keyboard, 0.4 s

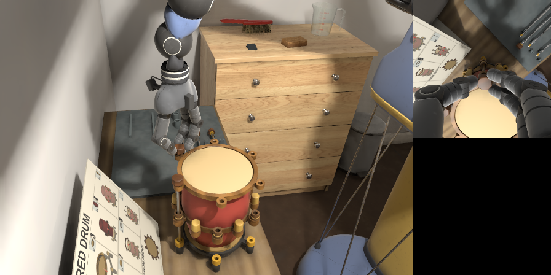R -58 504 672, 0 100 0, 65 0 76, 16, tips 0 -19 175, 15 18 177, -15 22 178. Base. Camera 782, 2 58 81, 100 -3 0

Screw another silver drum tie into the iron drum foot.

> a1 w3 e43 x15
